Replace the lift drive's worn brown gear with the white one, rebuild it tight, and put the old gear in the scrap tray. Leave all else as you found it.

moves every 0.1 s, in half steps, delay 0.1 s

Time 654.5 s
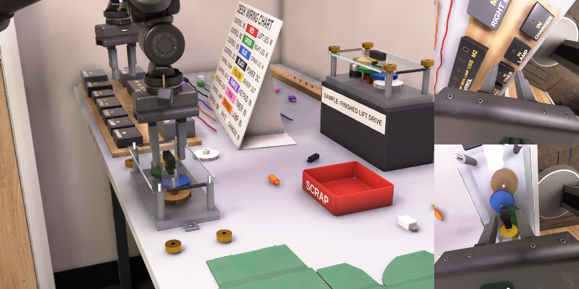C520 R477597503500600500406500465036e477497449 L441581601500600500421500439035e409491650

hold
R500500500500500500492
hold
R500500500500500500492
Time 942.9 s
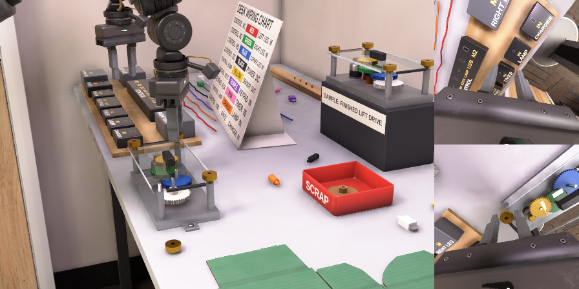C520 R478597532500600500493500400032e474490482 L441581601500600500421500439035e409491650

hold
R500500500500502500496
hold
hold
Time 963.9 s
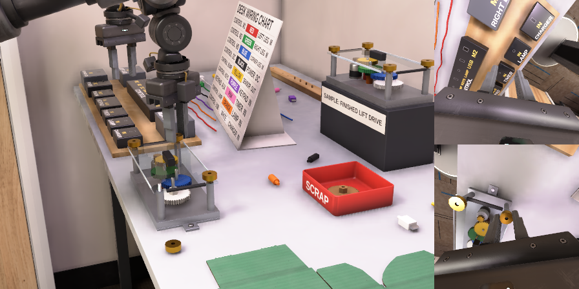C520 R479597532501600500560500580023e481506475 L441581601500600500421500439035e409491650

hold
R500500500500504500500
R500500500500510500500e496490502
R498500500500514500500e494484504
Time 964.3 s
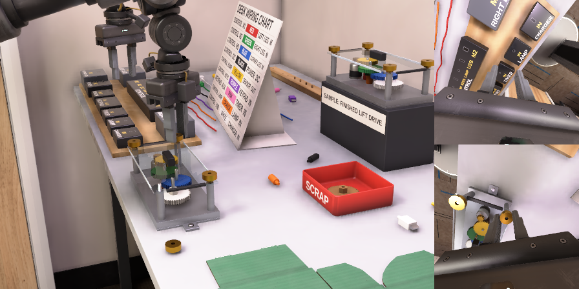C520 R479597532501600500561500579023e481506475 L441581601500600500421500439035e410491650

R498500500500516500500e494486504
R498500500500516500500e498492502
R498498500500516500500
R498500500500518500500
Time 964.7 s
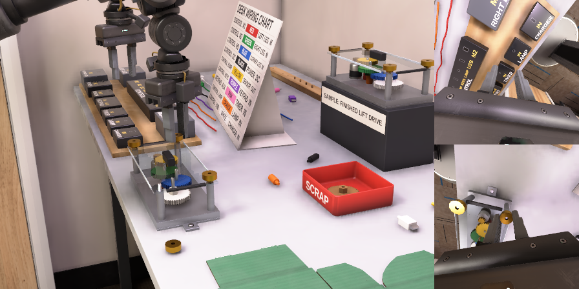C520 R479597532501600500568500573023e480504476 L441581601500600500421500439035e409491650

R498500500500516500500
R500500500500512500500
R500500500500510500500
R500500498500508500500
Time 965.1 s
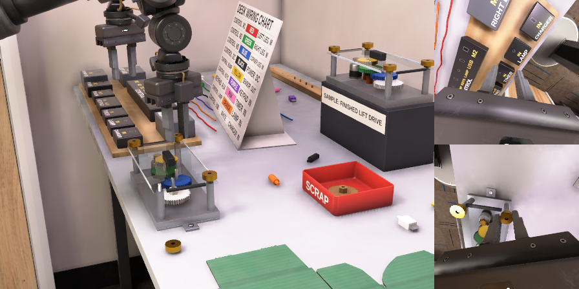C520 R479597532501600500575500566023e481504476 L441581601500600500421500439035e410491650

R500500498500508500500
R500500498500508500500
R500500498500508500500
R500500498500508500500
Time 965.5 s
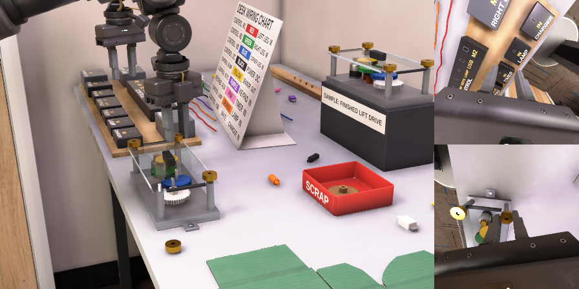C520 R479597532501600500577500564023e481504476 L441581601500600500421500439035e409491650

R500500498500508500500
R500500500500508500500
R500498500500508500500
R500498500500508500500
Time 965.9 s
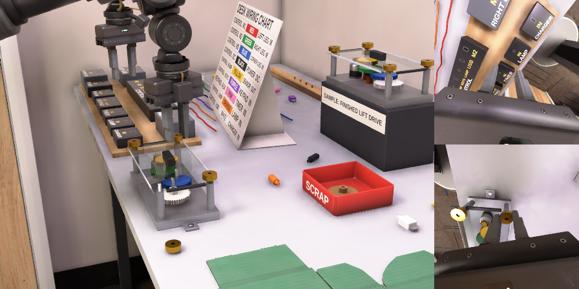C520 R479597532501600500579500561024e481504476 L441581601500600500421500439035e409491650

R500498500500508500500
R500498500500508500500
R500498500500508500500
R500498500500508500500
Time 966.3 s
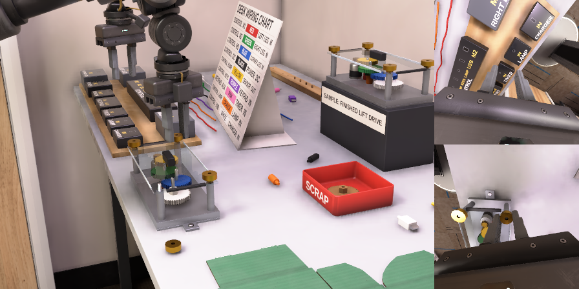C520 R479597532501600500581500559024e481504476 L441581601500600500421500439035e410491650

R500498500500508500500
R500498500500508500500
R500498500500508500500
hold
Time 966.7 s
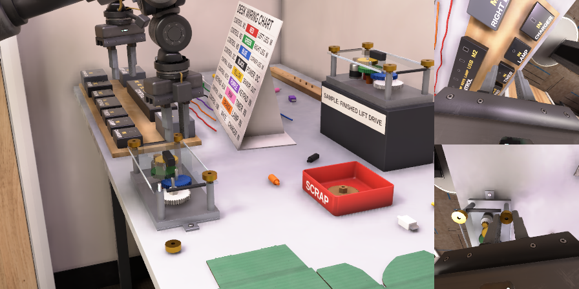C520 R479597532501600499583500556024e481505476 L441581601500600500421500439035e410491650

hold
hold
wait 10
R500496500500502500514
R500496500500502500513
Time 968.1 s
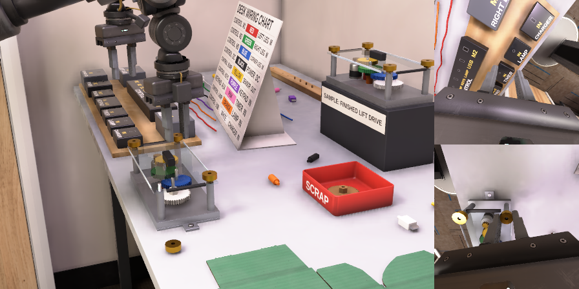C520 R479597532500600499584500555024e481505476 L441581601500600500421500439035e410491650

hold
hold
R500492500
R500476500
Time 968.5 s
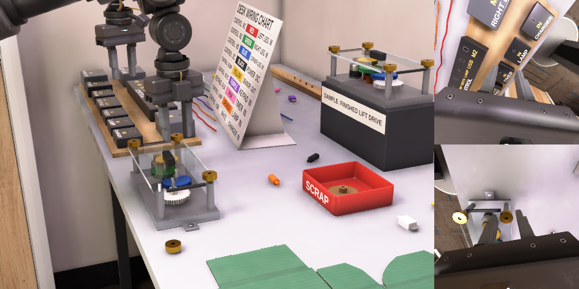C520 R479597532500600499584500554037e481504476 L441581601500600500421500439035e410491650

R501458492502488502500
R502446478502468502504
R503454460500450500500
R504476448500440500500e490470453
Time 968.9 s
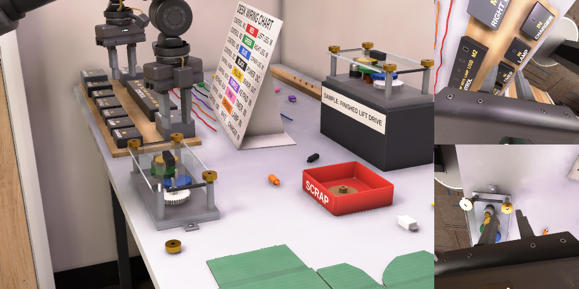C520 R479588529500600500575500566040e480500472 L441581601500600500421500439035e410491650

R503496440498436500500
R503502440500434500500
R503502438500434500500
R503502438500432500500
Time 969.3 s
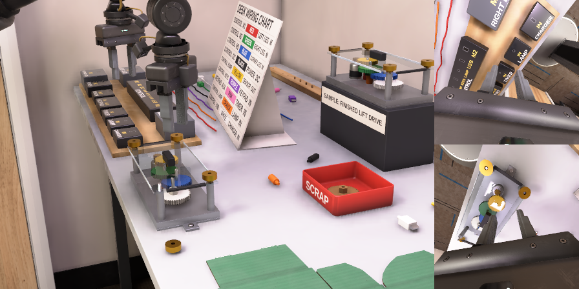C520 R480587517500600500538500592041e478495461 L441581601500600500421500439035e410491650

R503502438500432500503
R503502440500432500500
R503500442500434500500e486494447
R503502440498434500495
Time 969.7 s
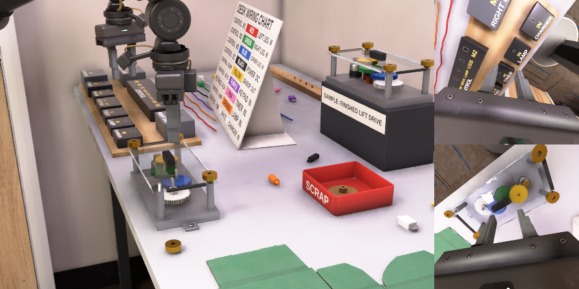C520 R481587504500600501491499600044e477496448 L441581601500600500421500439035e410491650

R503500440500434500500
R503502442500434500500
R503502440500434500500
R503504440500434500500
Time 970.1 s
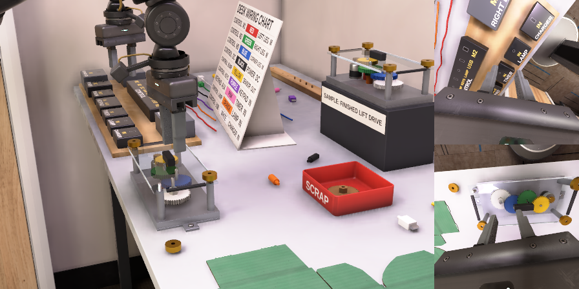C520 R481588490500600500442500581038e473496434 L441581601500600500421500439035e409491650

R503504438500434500500e478504446
R501504438500434500500e476502448
R501502438500432498500
R503500438500434498500
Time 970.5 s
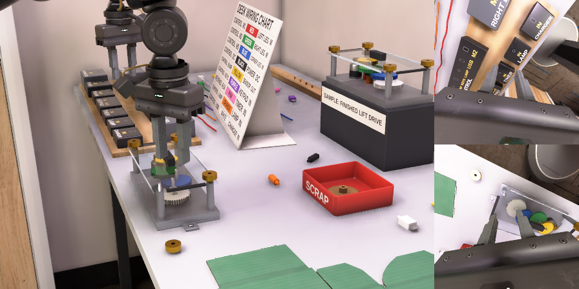C520 R482588477500600501411500545038e468497422 L441581601500600500421500439035e410491650

R505500435500434500500
R503500438498434500500
R501502440498434500500
R501506440498436500500e468514454
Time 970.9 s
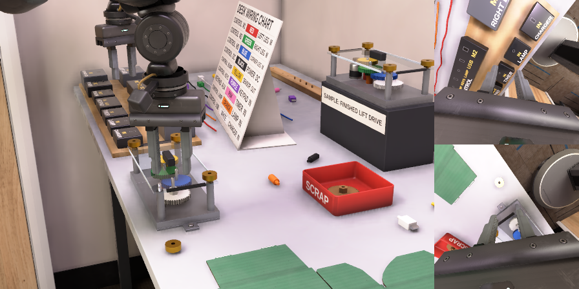C520 R483588466500600500400500506038e463500413 L441581601500600500421500439035e410491650

R502524448500444500500e475520462
R503548458500458500500
R504568472500472500500
R503578484500482500500
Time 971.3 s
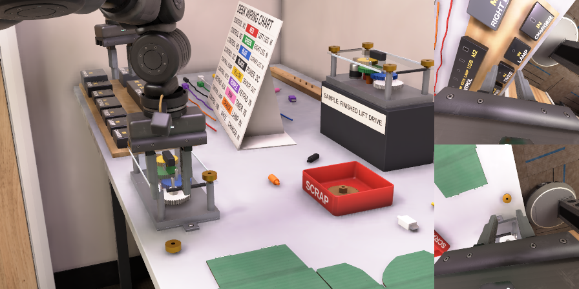C520 R483597455500600501405500468038e459507404 L441581601500600500421500439035e409491650

R499570492
R498554496e512538501
R498534500e508530499
Re502516500
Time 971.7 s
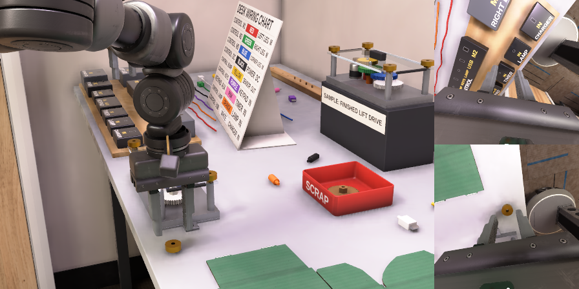C520 R483609454500600500406500465038e461514404 L441581601500600500421500439035e410491650

R500504500500498500500
hold
R500498500
hold
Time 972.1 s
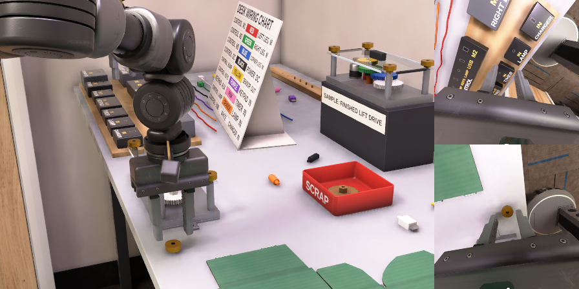C520 R483609454500600500407500464038e461515404 L441581601500600500421500439035e409491650

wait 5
R498506500
R498510498
R498512498
R500514498
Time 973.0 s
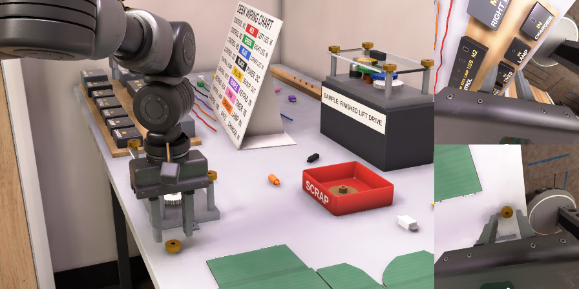C520 R483611454500600500407500464038e461515404 L441581601500600500421500439035e409491650

R500518498
R500518498e502518498
R500514498e502520498
R500510498e500516496
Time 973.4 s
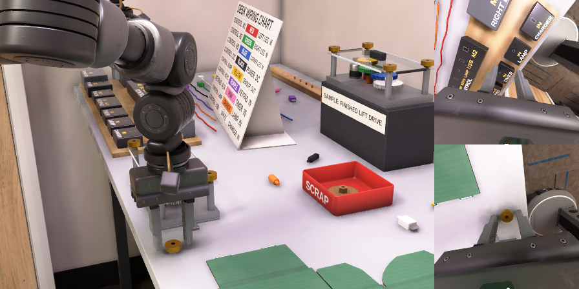C520 R483614454500600500407500464038e461518404 L441581601500600500421500439035e409491650

Re500510498
hold
hold
hold
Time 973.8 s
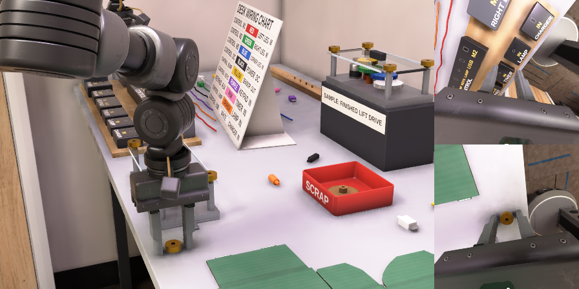C520 R483615454500600500407500464038e461520403 L441581601500600500421500439035e410491650

R500500500500500500495
hold
hold
R500500500500500500495
hold
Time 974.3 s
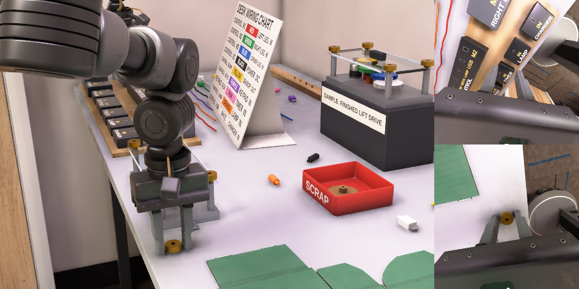C520 R483615454500600500407500464028e461520403 L441581601500600500421500439035e410491650

R500500502500500500495
hold
R500498500500500500495
hold
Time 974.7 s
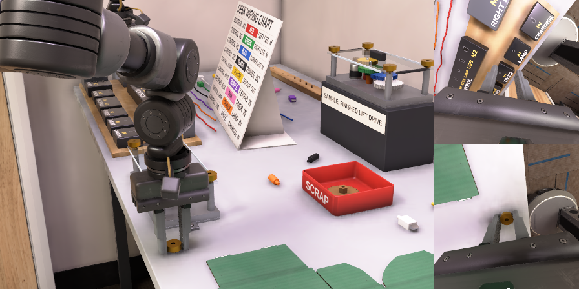C520 R483615454500600500407500464025e462520403 L441581601500600500421500439035e410491650

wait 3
R500490500
R500476500
R500462500
R500452500500496500500
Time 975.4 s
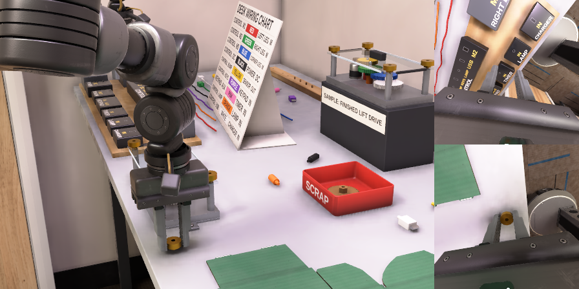C520 R483613453500600500407500464025e461519403 L441581601500600500421500439035e410491650

R498448498500488500500
R500446500500478500500
R500448500500472500500
R500450502498472500500
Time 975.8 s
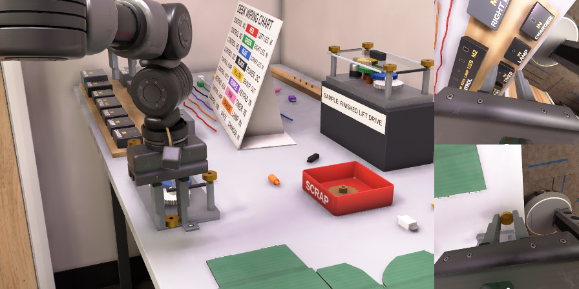C520 R483603453500600501410500457025e459515401 L441581601500600500421500439035e410491650

R499450508498472500500e495462508
R497452516500472500500e497452514
R494456523500470500500e499458516
R490464527500470500500e506468520
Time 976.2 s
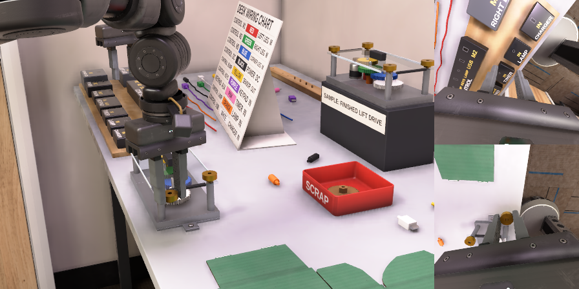C520 R483593455500600500421500439025e457508402 L441581601500600500421500439035e409491650

R489478533500468500500
R489490537500468500500
R489496541500466502500
R487498543500466502500
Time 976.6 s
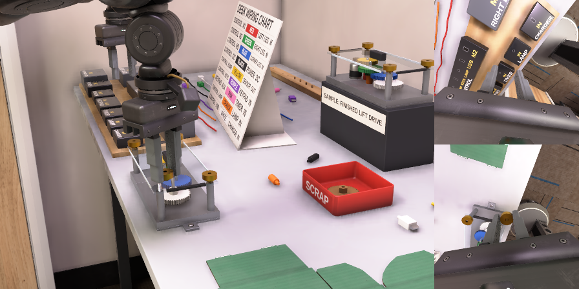C520 R481587461500600500436500423025e459503407 L441581601500600500421500439035e409491650

R487496541500466500500
R487498539500470500500
R489502533502482500500
R490506527
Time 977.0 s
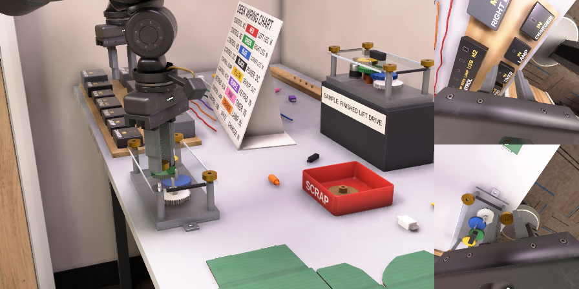C520 R478587470500600500456500410025e464500414 L441581601500600500421500439035e409491650

R495504514
hold
R500500500500500500500
hold
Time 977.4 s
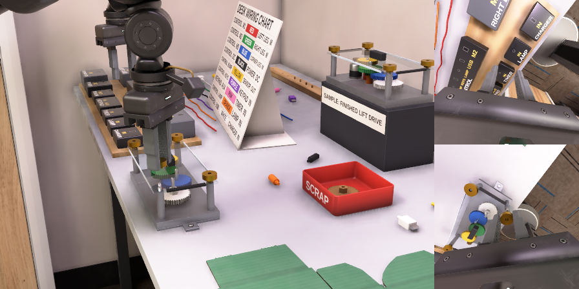C520 R477588473500600501459500409025e465500416 L441581601500600500421500439035e409491650

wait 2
R498504500
R498508500
R498510500
R500512500
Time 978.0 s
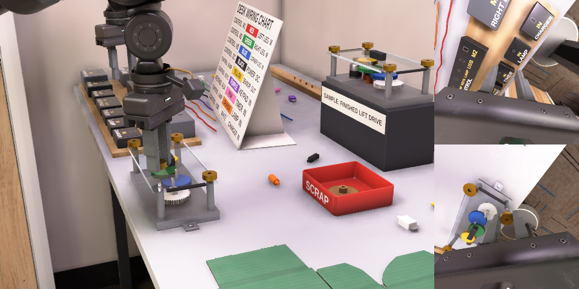C520 R477589473500600500459500409025e466501417 L441581601500600500421500439035e409491650

R500512500e502500504
R500512500
R500510500
R498510498
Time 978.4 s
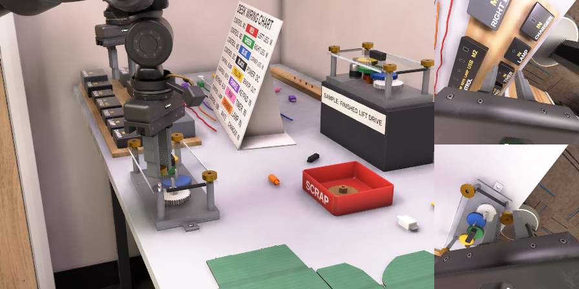C520 R477592473500600500459500409025e467501417 L441581601500600500421500439035e409491650

R500510498
R500510500
R500510500
R500508500
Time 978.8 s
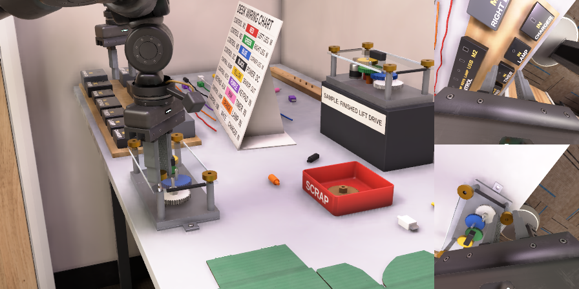C520 R477594473500600500459500409025e467503417 L441581601500600500421500439035e409491650

R500506500
R500506500
R498506500
R500508500
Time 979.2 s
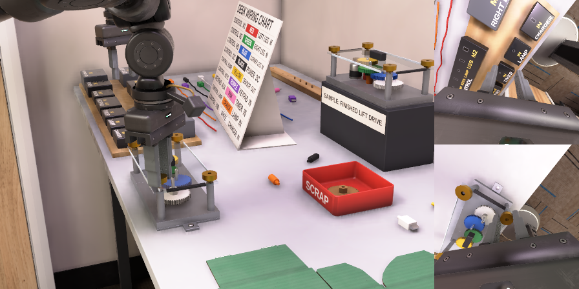C520 R477595473500600501459500409025e467504417 L441581601500600500421500439035e409491650

R500508500
R500508500
R500506500
R500500500
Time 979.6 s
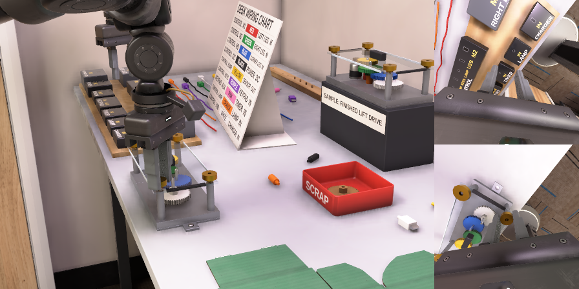C520 R477596473500600500459500409025e468504418 L441581601500600500421500439035e409491650

R500500500500500500505
hold
hold
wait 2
R500500500500508500506
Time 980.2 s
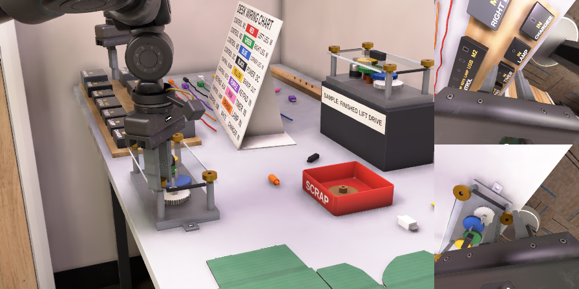C520 R477596473500600500459500409025e468504418 L441581601500600500421500439035e409491650

R500500500500528500500
R500502498500554500500
R500502498500578500500
R498502498500596500500
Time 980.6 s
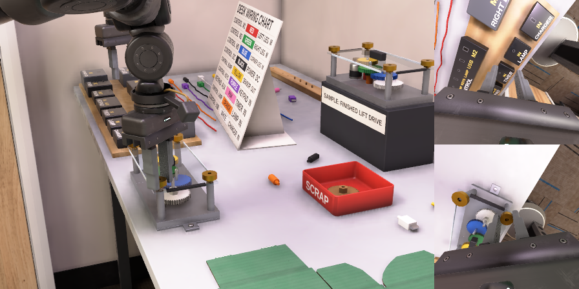C520 R477596473500600500437500423025e468505417 L441581601500600500421500439035e409491650

R498502498500604500500
R498502498500604500500
R498502498500606500500
R498502498500604500500
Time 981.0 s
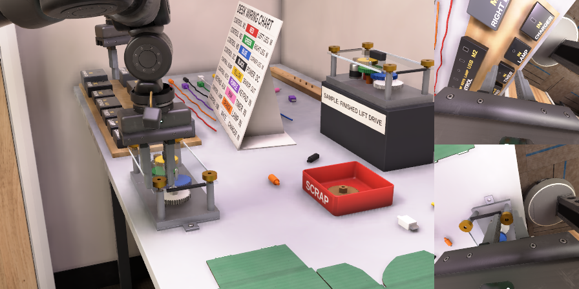C520 R476596473500600500403500476025e468506417 L441581601500600500421500439035e409491650

R498502500500606500500
R498502500500604500500
R498502500500604500500
R498502500500606500500
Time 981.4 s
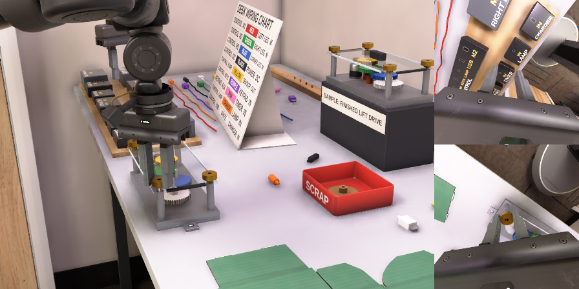C520 R476596473501600500417500556025e468508417 L441581601500600500421500439035e409491650

R498502500500604502500
R498504500500604502500
R498502502500604500500
R498502502500604500500
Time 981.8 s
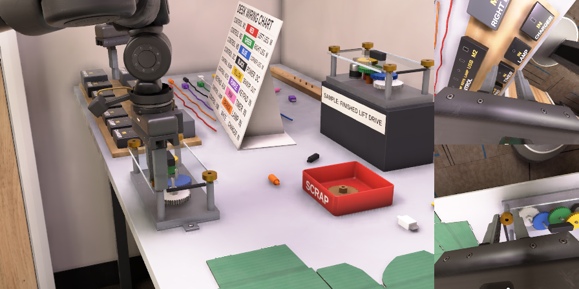C520 R476596473500600500469500595025e469509416 L441581601500600500421500439035e409491650

R498502502500606500500
R500502502500606500500
R500502502500604500500
R500502502500604500500
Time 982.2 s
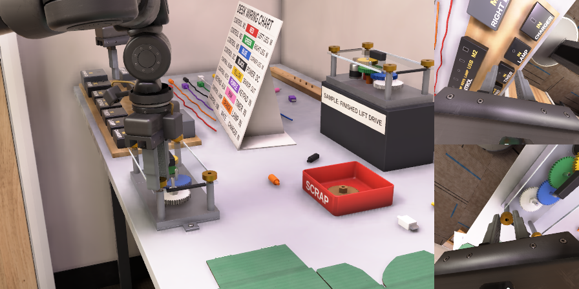C520 R476597474500600500550500587025e469510417 L441581601500600500421500439035e409491650

R500502502500606500500
R500502502500606500500
R502502502502606500500
R502502502502604500500
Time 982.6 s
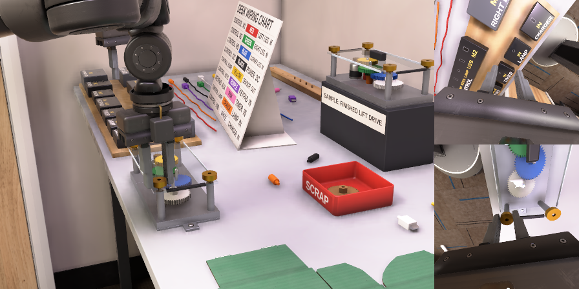C520 R476597474500600499593500538025e469511417 L441581601500600500421500439035e409491650

R502502500500604500500
R502502500500604500500
R502502500500604500500
R502502500500606500500
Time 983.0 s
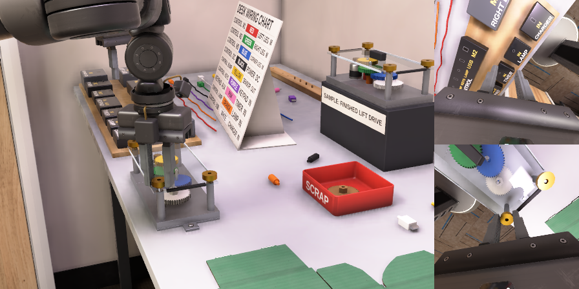C520 R476597474500600500594500465025e470513416 L441581601500600500421500439035e409491650

R502502500500602500500
R502502500500584500500
R502502500500564500500
R502502500500536500500
